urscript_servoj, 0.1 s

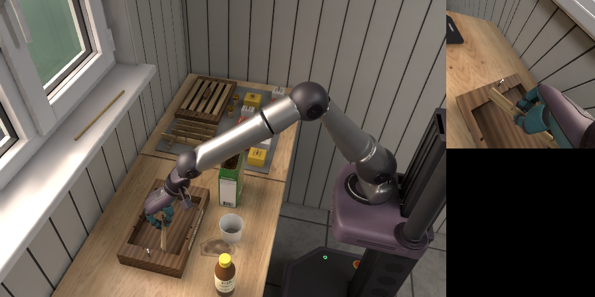R joints -20 44 6 74 -2 29 -2, 644 289 99, -7 -1 -100, 88 46 -7, 0, tips 15 37 124, 23 53 125, 6 51 125, -10 43 56, -22 42 51. Torso joints 681. Base. Camera 284 886 1052, 20 -70 -69, -96 -27 -1
servoj([-0.3520, 0.7657, 0.1093, 1.2975, -0.0315, 0.5039, -0.0402])
rq_move(255)
set_thumb([0.015, 0.037, 0.124])
set_index([0.023, 0.053, 0.125])
set_middle([0.006, 0.051, 0.125])
set_ring([-0.010, 0.043, 0.056])
set_little([-0.022, 0.042, 0.051])
set_torso([0.681])
set_base([0.000, 0.000, 0.0000])

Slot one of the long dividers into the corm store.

servoj([-0.3813, 0.7336, 0.0754, 1.3583, -0.0473, 0.4161, -0.0069])
set_thumb([0.014, 0.049, 0.120])
set_index([0.022, 0.048, 0.123])
set_middle([0.006, 0.044, 0.121])
set_ring([-0.010, 0.043, 0.055])
